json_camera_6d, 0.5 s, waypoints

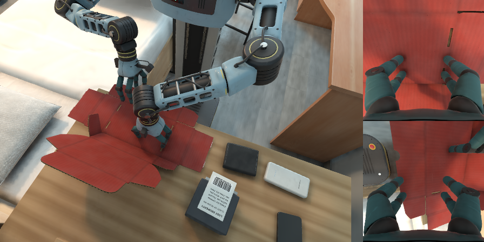R -176 -106 774, 0 75 66, -37 61 -70, 75, tips 19 -46 131, 19 45 132, -19 46 131, -19 -45 131. L -100 52 737, -4 46 89, 92 36 -14, 76, tips 19 46 131, 19 -47 131, -19 -46 131, -19 46 131. Base. Camera 699, 4 -46 -89
{"right": {"position": [-0.176, -0.106, 0.774], "rotation": [0.929, 0.246, -0.278, -0.371, 0.613, -0.697], "gripper": 0.075, "thumb": [0.019, -0.046, 0.131], "index": [0.019, 0.045, 0.132], "middle": [-0.019, 0.046, 0.131], "ring": [-0.019, -0.045, 0.131]}, "left": {"position": [-0.100, 0.052, 0.737], "rotation": [0.383, -0.814, 0.436, 0.923, 0.357, -0.143], "gripper": 0.076, "thumb": [0.019, 0.046, 0.131], "index": [0.019, -0.047, 0.131], "middle": [-0.019, -0.046, 0.131], "ring": [-0.019, 0.046, 0.131]}, "base": [0.000, 0.000, 0.000]}

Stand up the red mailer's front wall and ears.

{"right": {"position": [-0.149, -0.093, 0.818], "rotation": [0.921, 0.363, -0.144, -0.285, 0.371, -0.884], "gripper": 0.075, "thumb": [0.019, -0.046, 0.131], "index": [0.019, 0.046, 0.132], "middle": [-0.019, 0.045, 0.131], "ring": [-0.019, -0.046, 0.131]}, "left": {"position": [-0.100, 0.055, 0.743], "rotation": [0.384, -0.816, 0.433, 0.923, 0.357, -0.144], "gripper": 0.075, "thumb": [0.020, 0.046, 0.131], "index": [0.019, -0.046, 0.131], "middle": [-0.019, -0.049, 0.131], "ring": [-0.019, 0.045, 0.131]}, "base": [0.000, 0.000, 0.000]}
